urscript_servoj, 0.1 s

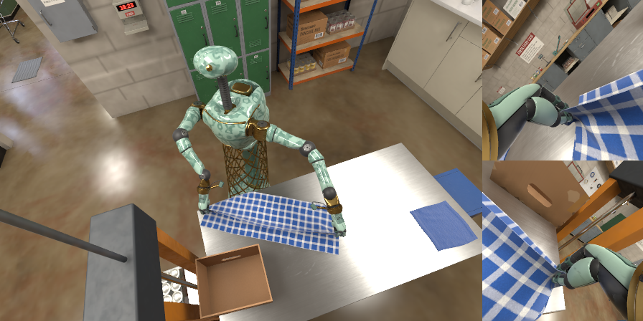R joints 109 -11 47 76 67 41 -83, 486 73 50, 11 2 -99, 97 21 11, 0, tips 14 34 105, 19 42 105, 4 40 107. L joints 104 93 50 53 -90 -17 18, 320 667 45, 18 20 -96, -64 -72 -26, 0, tips 13 -35 105, 19 -44 106, 3 -38 105. Torso joints 739. Camera 722 527 1122, -44 -34 -83, -46 88 -11
servoj([1.8971, -0.1946, 0.8123, 1.3280, 1.1765, 0.7199, -1.4440]) # right
rq_move(255) # right
set_thumb([0.014, 0.034, 0.105]) # right
set_index([0.019, 0.042, 0.105]) # right
set_middle([0.004, 0.040, 0.107]) # right
servoj([1.8183, 1.6218, 0.8650, 0.9280, -1.5639, -0.2926, 0.3219]) # left
rq_move(255) # left
set_thumb([0.013, -0.035, 0.105]) # left
set_index([0.019, -0.044, 0.106]) # left
set_middle([0.003, -0.038, 0.105]) # left
set_torso([0.739])

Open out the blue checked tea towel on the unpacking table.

servoj([1.9963, -0.1505, 0.8493, 1.4355, 1.2195, 0.7500, -1.4491]) # right
set_thumb([0.015, 0.055, 0.095]) # right
set_index([0.016, 0.026, 0.098]) # right
set_middle([0.005, 0.030, 0.102]) # right
servoj([2.0435, 1.7677, 0.9844, 1.0798, -1.8994, -0.5238, 0.3767]) # left
set_thumb([0.015, -0.058, 0.095]) # left
set_index([0.016, -0.026, 0.098]) # left
set_middle([0.004, -0.031, 0.101]) # left
